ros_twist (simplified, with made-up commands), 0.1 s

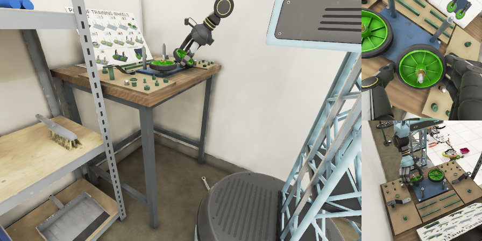R 575 -255 867, 61 2 -79, 36 -90 25, 121, tips 0 -75 176, 30 63 179, 0 69 178, -30 63 178. Base. Camera 146 586 1012, 40 -78 -49, -88 -48 3

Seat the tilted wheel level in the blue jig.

twist: {linear: {x: 0.016, y: 0.015, z: 0.007}, angular: {x: -0.41, y: 0.40, z: 0.07}}
gripper: {position: 0.106}
thumb: {thumb_x: 0.000, thumb_y: 0.000, thumb_z: 0.000}
index: {index_x: 0.000, index_y: 0.000, index_z: 0.000}
middle: {middle_x: 0.000, middle_y: 0.000, middle_z: 0.000}
ring: {ring_x: 0.000, ring_y: 0.000, ring_z: 0.000}
cmd_vel: {linear: {x: 0.000, y: 0.000}, angular: {z: 0.00}}
